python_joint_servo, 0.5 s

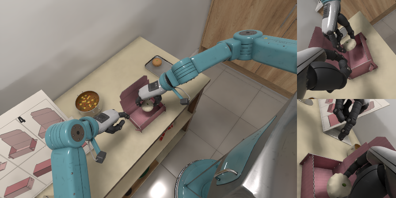R joints 69 25 -76 107 39 -60 35, 495 26 902, 12 9 -99, 68 72 15, 30, tips 15 14 124, 15 74 125, 6 45 63. L joints 57 43 -39 99 85 -82 -36, 496 188 937, 0 0 -100, -24 97 0, 0, tips 32 -78 94, 29 -110 121, 6 -41 64. Torso joints 284. Base. Camera 240 245 1511, 38 -34 -86, -74 -68 -5
right.servo_j([1.209, 0.436, -1.323, 1.875, 0.682, -1.048, 0.617])
right.gripper.move(0.030)
right.move_thumb(0.015, 0.014, 0.124)
right.move_index(0.015, 0.074, 0.125)
right.move_middle(0.006, 0.045, 0.063)
left.servo_j([0.988, 0.753, -0.688, 1.732, 1.475, -1.424, -0.629])
left.gripper.move(0.000)
left.move_thumb(0.032, -0.078, 0.094)
left.move_index(0.029, -0.110, 0.121)
left.move_middle(0.006, -0.041, 0.064)
torso.move(0.284)
base.move(0.000, 0.000, 0.000)

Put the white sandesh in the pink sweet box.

right.servo_j([1.155, 0.332, -1.347, 1.739, 0.573, -0.968, 0.662])
right.gripper.move(0.015)
right.move_thumb(0.016, 0.026, 0.123)
right.move_index(0.016, 0.064, 0.124)
left.servo_j([0.985, 0.752, -0.689, 1.730, 1.475, -1.421, -0.632])
left.move_index(0.029, -0.109, 0.121)
left.move_middle(0.006, -0.041, 0.063)
torso.move(0.285)
